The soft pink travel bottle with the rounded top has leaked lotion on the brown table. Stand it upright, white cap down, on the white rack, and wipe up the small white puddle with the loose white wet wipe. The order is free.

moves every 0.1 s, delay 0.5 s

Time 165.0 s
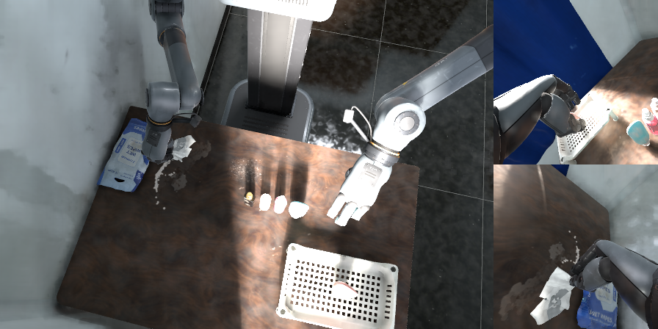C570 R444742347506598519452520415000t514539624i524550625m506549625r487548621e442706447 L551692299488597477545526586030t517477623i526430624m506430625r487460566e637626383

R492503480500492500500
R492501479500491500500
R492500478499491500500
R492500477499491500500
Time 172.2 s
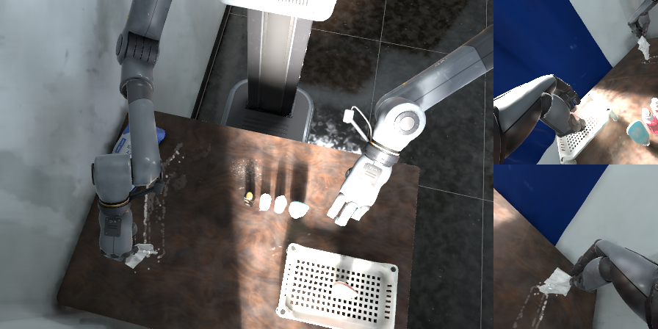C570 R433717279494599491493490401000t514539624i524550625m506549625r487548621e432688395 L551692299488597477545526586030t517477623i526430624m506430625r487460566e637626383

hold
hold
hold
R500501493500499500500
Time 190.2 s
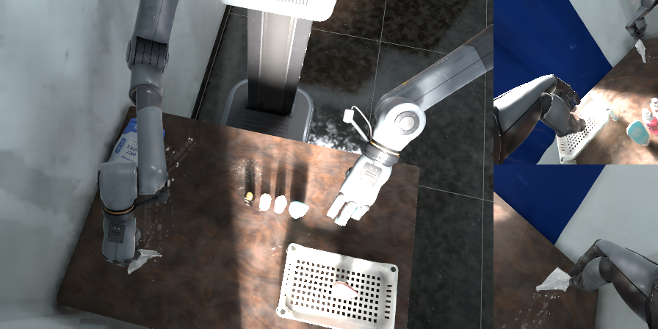C570 R433718277493599492487491401000t514539624i524550625m506548625r487548621e439688392 L551692300488597477545526586030t517477623i526430624m506430625r487460566e637626383

hold
hold
hold
hold
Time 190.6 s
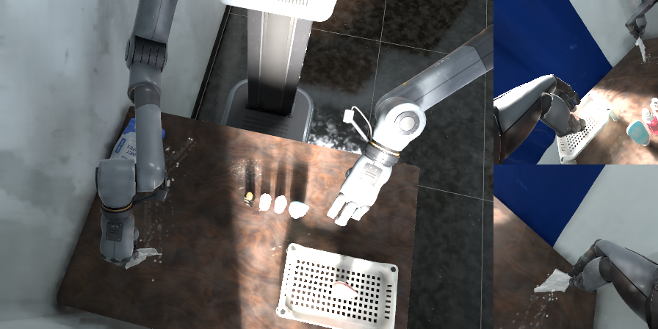C570 R433717276494599490488490401000t514539624i524550625m506548625r487548621e438689393 L551692299488597477545526586030t517477623i526430624m506430625r487460566e637626383

R500500500
hold
hold
hold
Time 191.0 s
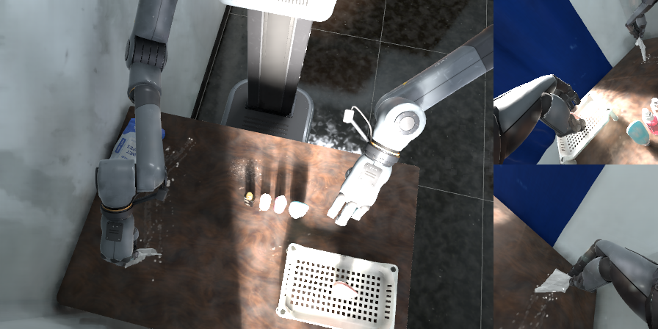C570 R433717276494599490488490401000t514539624i524550625m506548625r487548621e438689393 L551692299488597477545526586030t517477623i526430624m506430625r487460566e637626383

hold
hold
hold
hold
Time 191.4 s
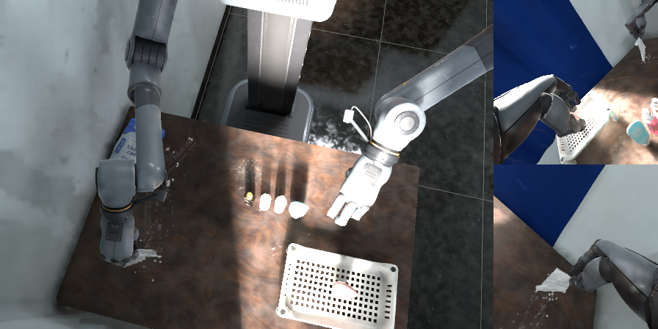C570 R433717276494599490488490401000t514539624i524550625m506548625r487548621e438689393 L551692299488597477545526586030t517477623i526430624m506430625r487460566e637626383

hold
hold
hold
hold
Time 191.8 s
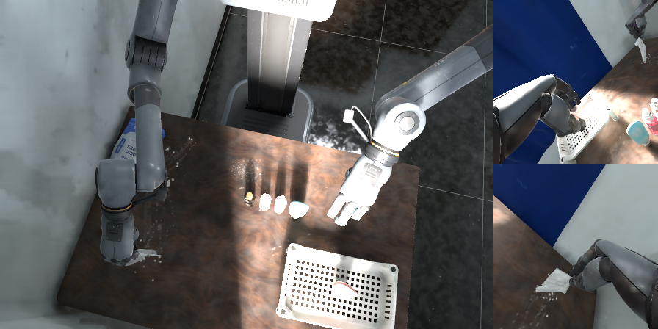C570 R433717276494599490488490401000t514539624i524550625m506548625r487548621e438689393 L551692299488597477545526586030t517477623i526430624m506430625r487460566e637626383

hold
hold
hold
hold
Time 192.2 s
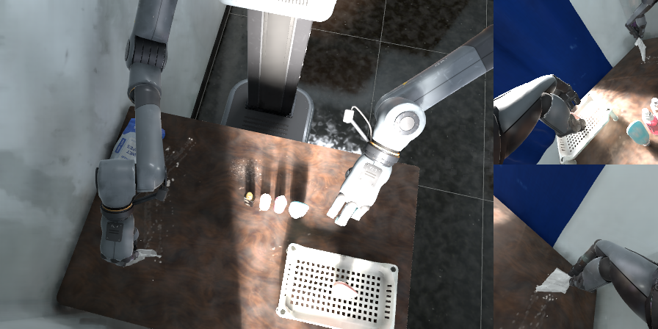C570 R433717276494599490488490401000t514539624i524550625m506548625r487548621e438689393 L551692299488597477545526586030t517477623i526430624m506430625r487460566e637626383

hold
hold
hold
hold
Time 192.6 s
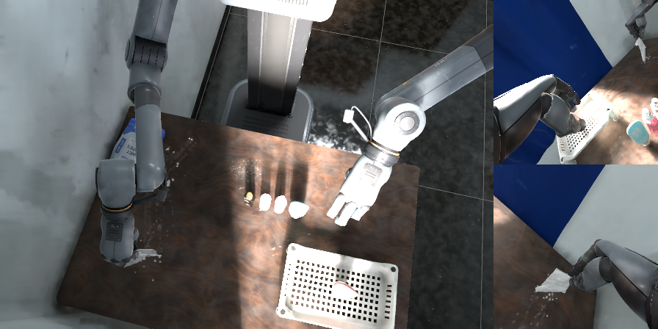C570 R433717276494599490488490401000t514539624i524550625m506548625r487548621e438689393 L551692299488597477545526586030t517477623i526430624m506430625r487460566e637626383

hold
hold
hold
hold
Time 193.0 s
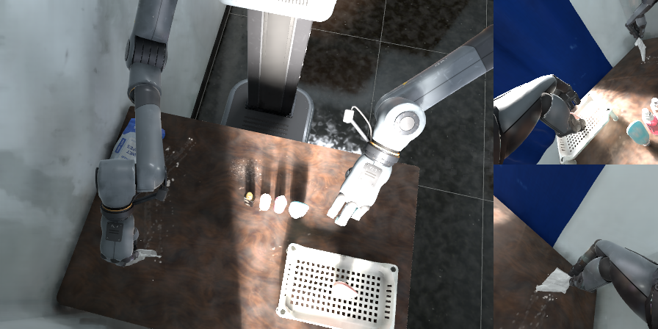C570 R433717276494599490488490401000t514539624i524550625m506548625r487548621e438689393 L551692299488597477545526586030t517477623i526430624m506430625r487460566e637626383

R499501493
R497502485499500501500
R496503477498501501500
R496504472
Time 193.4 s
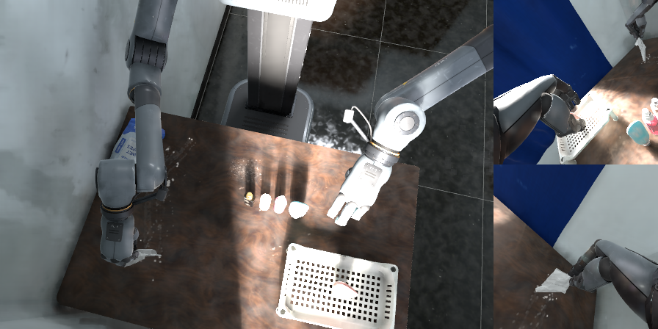C570 R433717276494599490488490401000t514539624i524550625m506548625r487548621e438689393 L551692299488597477545526586030t517477623i526430624m506430625r487460566e637626383

R496506474498501500500
R497509480
R500512496
R502515510
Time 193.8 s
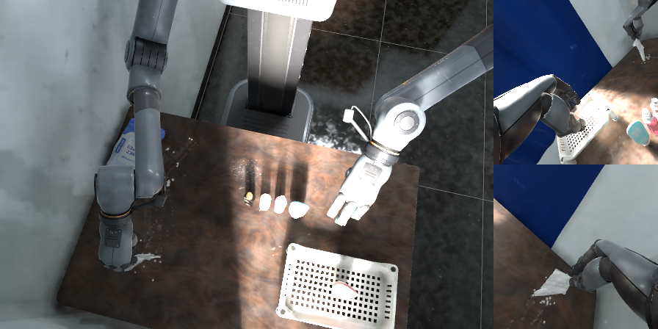C570 R432718272493599490488489401000t514539624i524550625m506548625r487548621e438687390 L551692300488597477545526586030t517477623i526430624m506430625r487460566e637626383

R502517517
R503516516499500500500
R503517515
R503517515
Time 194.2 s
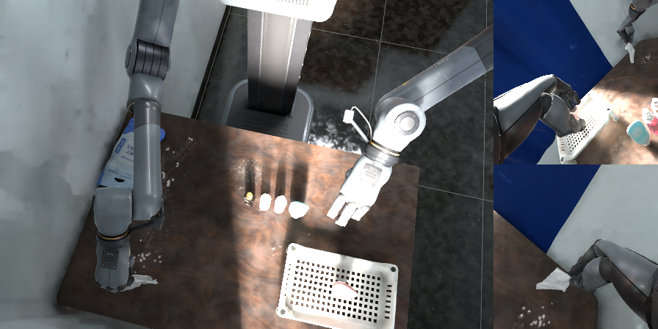C570 R431721262493599488486487402000t514539624i524550625m506548625r487548621e442679381 L551692299488597477545526586030t517477623i526430624m506430625r487460566e637626383

R503517515
R503516515
R503516515
R502515514
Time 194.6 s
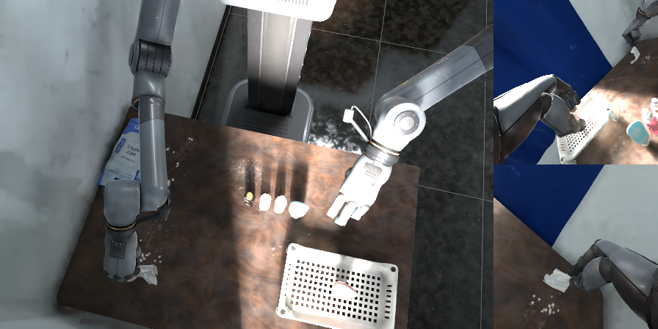C570 R432728269493599487486486402000t514538624i524550625m506548625r487548621e442685387 L551692300488597477545526586030t517477623i526430624m506430625r487460566e637626383

R503515514
R503515513
R502515514
R502514514
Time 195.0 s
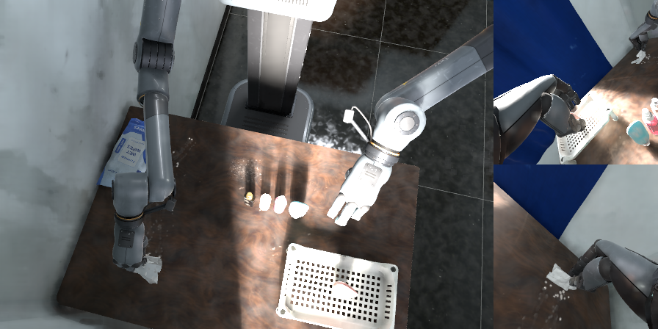C570 R434736275493599487486486402000t514538624i524550625m506548625r487548621e442691394 L551692299488597477545526586030t517477623i526430624m506430625r487460566e637626383

R502513515
R503512517
R504508524500501500500
R504503529
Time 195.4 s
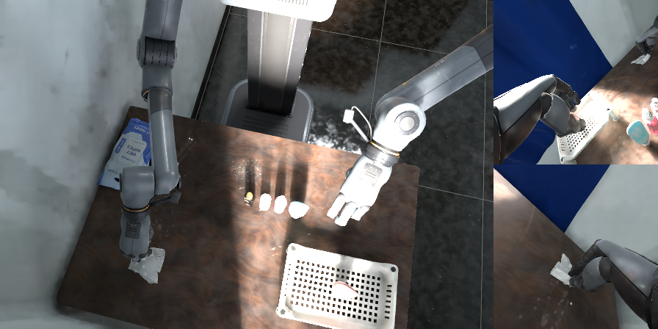C570 R435743282493599487486486402000t514538624i524550625m506548625r487548621e442696401 L551692299488597477545526586030t517477623i526430624m506430625r487460566e637626383

R504500532
R504500533500501500500
R504500533e498507532
R504500532501501500500e498505531
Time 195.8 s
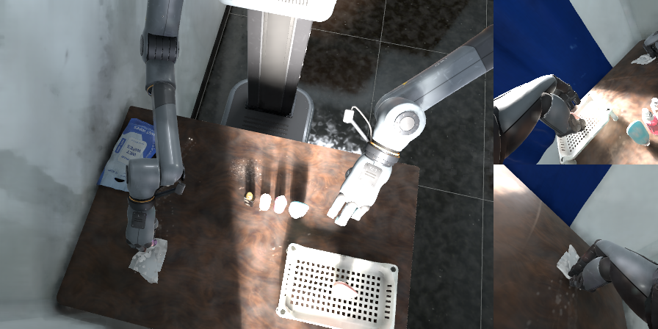C570 R436748290493599487486486402000t514538624i524550625m506548625r487548621e442701409 L551692299488597477545526586030t517477623i526430624m506430625r487460566e637626383

R504500532501501500500e500504530
R504500532
R505500531500501499500
R504500530500502499500
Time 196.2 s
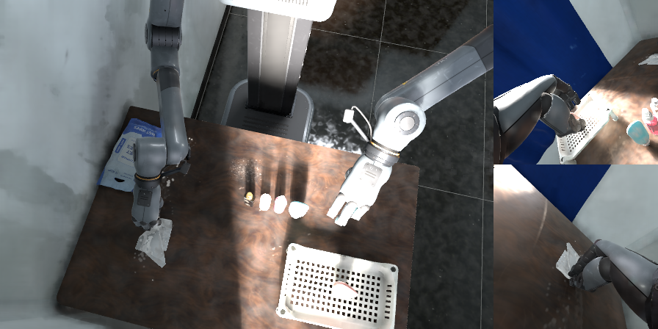C570 R438748303492599487485486402000t514538624i524550625m506548625r487548621e442705420 L551692299488597477545526586030t517477623i526430624m506430625r487460566e637626383

R504501528501504500500
R504501525501506500500
R505500524501507500500
R504500524501507500500
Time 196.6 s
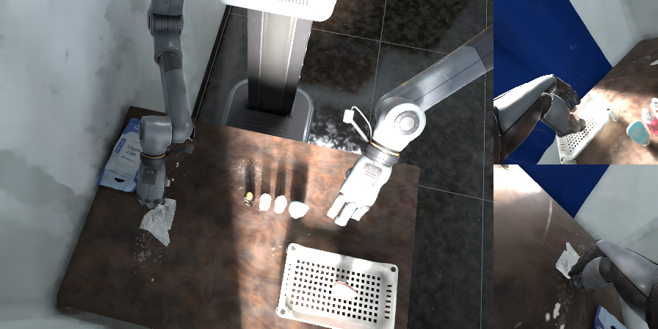C570 R440748317492599487484486402000t514538624i524550625m506548625r487548621e442706434 L551692299488597477545526586030t517477623i526430624m506430625r487460566e637626383

R504501523501506500500
R504501524501506500500
R505501524501507499500
R505501523501507499500
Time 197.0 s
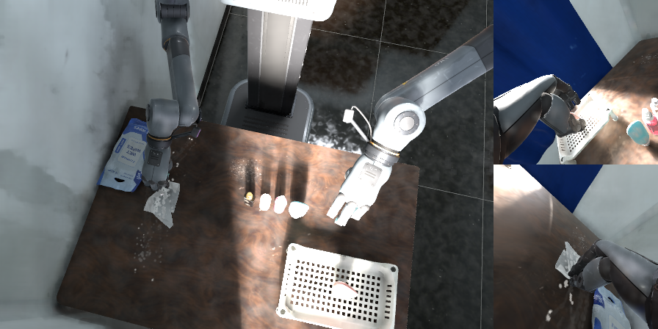C570 R441748329492599488476487404000t514538624i524550625m506548625r487548621e446707446 L551692299488597477545526586030t517477623i526430624m506430625r487460566e637626383

R505501523502506500500
R506500522502507500500e510496518
R508500521501508500500e505495516
R510501520501510500500e502495515
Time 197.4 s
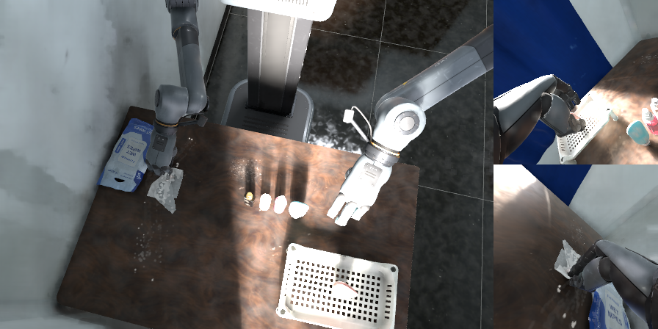C570 R443748340491599490467488406000t514538624i524550625m506548625r487548621e452707456 L551692299488597477545526586030t517477623i526430624m506430625r487460566e637626383

R513501519501512499500e503496511
R515501517501513498500e505498507
R517501514501514499500e505499503
R517500511501514499500e504500499
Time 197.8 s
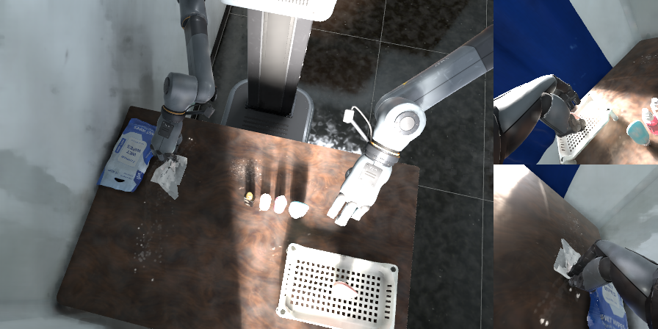C570 R446748350491599493457489410000t514538624i524550625m506548625r487548621e458706464 L551692299488597477545526586030t517477623i526430624m506430625r487460566e637626383

R510500507501509499500e503501499
hold
R500500500500500500500
hold
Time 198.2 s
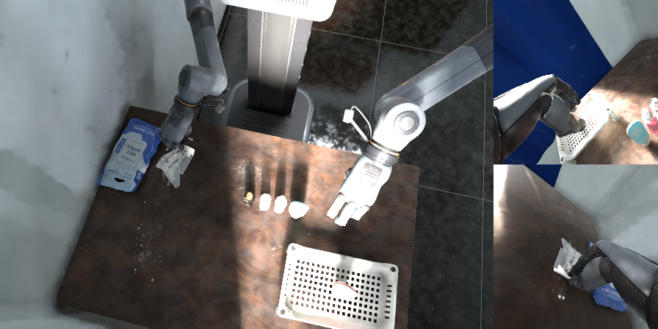C570 R452748358491599495441491420000t514538624i524550625m506547625r487548621e459704469 L551692300488597477545526586030t517477623i526430624m506430625r487460566e637626383

hold
R508500505500506500500e501501498
R515500510501513499500e503501497
R516500511501514499500e502502495
